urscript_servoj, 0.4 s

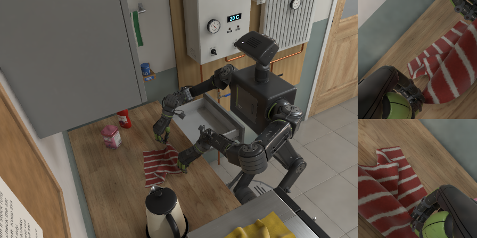R joints 45 39 -37 116 45 -95 35, 478 -179 987, -10 -2 -100, 97 22 -10, 0, tips 16 46 122, 21 59 126, 4 54 124, -13 51 122, -27 53 110. L joints 98 27 -114 120 38 -65 95, 462 26 965, 11 -3 -99, -95 28 -12, 0, tips 14 -49 120, 20 -55 125, 4 -51 124, -13 -48 122, -28 -51 109. Torso joints 465. Base. Camera 798 879 2002, -28 -73 -62, -90 43 -9
servoj([0.7771, 0.6858, -0.6495, 2.0263, 0.7820, -1.6517, 0.6081]) # right
rq_move(255) # right
set_thumb([0.016, 0.046, 0.122]) # right
set_index([0.021, 0.059, 0.126]) # right
set_middle([0.004, 0.054, 0.124]) # right
set_ring([-0.013, 0.051, 0.122]) # right
set_little([-0.027, 0.053, 0.110]) # right
servoj([1.7055, 0.4797, -1.9875, 2.0873, 0.6667, -1.1353, 1.6528]) # left
rq_move(255) # left
set_thumb([0.014, -0.049, 0.120]) # left
set_index([0.020, -0.055, 0.125]) # left
set_middle([0.004, -0.051, 0.124]) # left
set_ring([-0.013, -0.048, 0.122]) # left
set_little([-0.028, -0.051, 0.109]) # left
set_torso([0.465])
set_base([0.000, 0.000, 0.0000])

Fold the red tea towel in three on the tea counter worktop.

servoj([0.7669, 0.6521, -0.6773, 1.9146, 0.7282, -1.5612, 0.5623]) # right
set_thumb([0.017, 0.063, 0.114]) # right
set_index([0.020, 0.044, 0.120]) # right
set_middle([0.004, 0.050, 0.122]) # right
servoj([1.6862, 0.4734, -1.9929, 2.0679, 0.6707, -1.1321, 1.6490]) # left
set_thumb([0.018, -0.062, 0.114]) # left
set_index([0.020, -0.041, 0.119]) # left
set_middle([0.004, -0.049, 0.122]) # left
set_little([-0.027, -0.051, 0.109]) # left
